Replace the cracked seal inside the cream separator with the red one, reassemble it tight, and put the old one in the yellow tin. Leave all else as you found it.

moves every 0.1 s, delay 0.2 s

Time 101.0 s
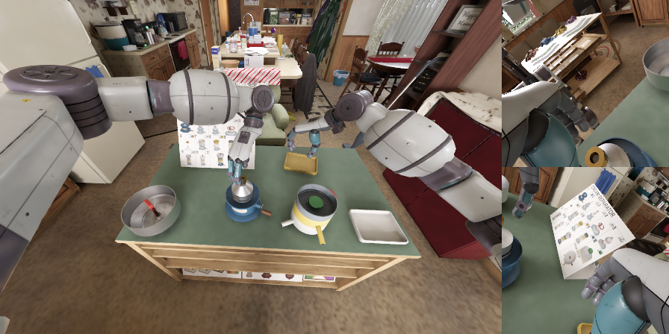C545 R556617389500600500424500565062t521517653i529599654m506599654e642591287 L493617359500600500535500594062t521483653i530401655m506401654e412541333 E500545

L500514499
L500515499
L501516499e501506501
L501513500e502504501
L501509500e501503501
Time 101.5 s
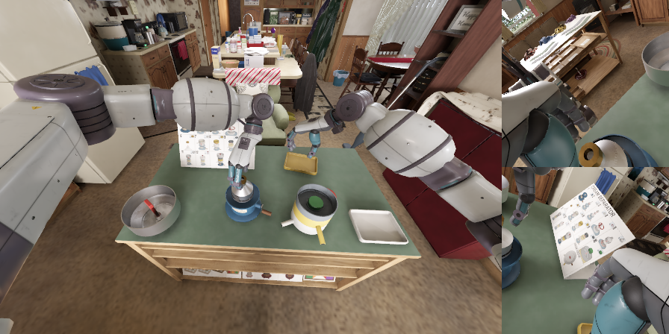C545 R556617389500600500424500565062t521517653i529599654m506599654e642591287 L494624358500600500535500594062t521483653i530401655m506401654e413545333 E500545

L501504501e500501500
hold
hold
hold
hold
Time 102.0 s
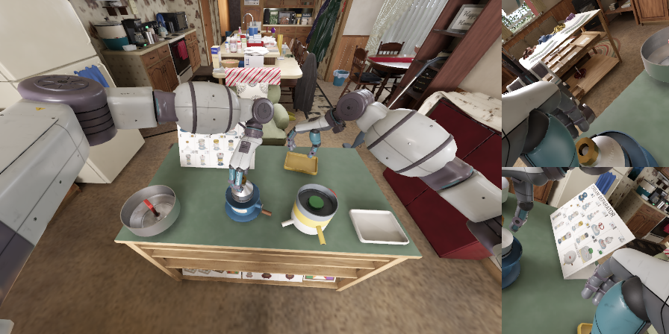C545 R556616389500600500424500565062t521517653i529599654m506599654e642590287 L494626358500600500535500594062t521483653i530401655m506401654e413545333 E500545

Lt500494500i500504500m500503500
Lt500493500i500505500m500505500
Li500505500
Lt500496500i500506500m500505500
Lt500496500i500506500m500505500
Li500506500m500505500
